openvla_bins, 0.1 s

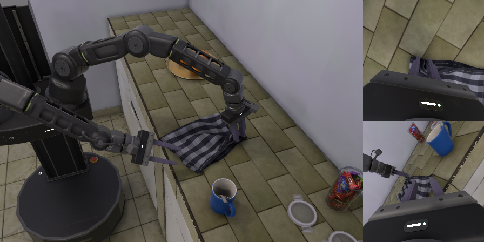R -21 121 1011, 90 26 35, -20 96 -19, 40. L 228 59 1141, 22 73 64, -79 52 -32, 22. Camera 879, 2 -72 -70

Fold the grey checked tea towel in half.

128 128 128 128 128 128 92 128 128 129 128 129 128 144
